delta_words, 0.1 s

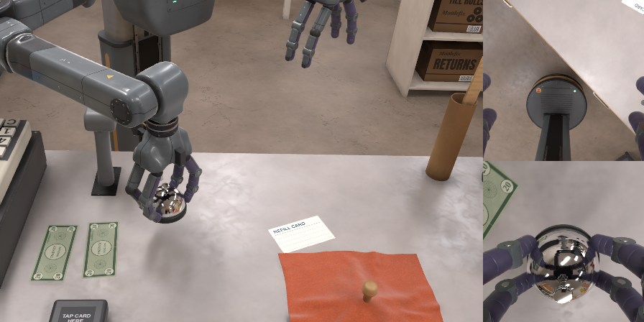R -115 746 833, 0 100 0, 67 0 75, 55, tips 23 -37 175, 22 38 176, -22 41 176, -22 -42 175. L 212 514 1117, 0 100 0, -67 0 -74, 151, tips 22 88 176, 22 -88 176, -22 -88 176, -22 88 176. Camera 825, 4 61 79, 100 -6 0

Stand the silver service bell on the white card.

R right 16 up 1 near 1 close 15t499532489i500451479m500448479r500551480 L left 1
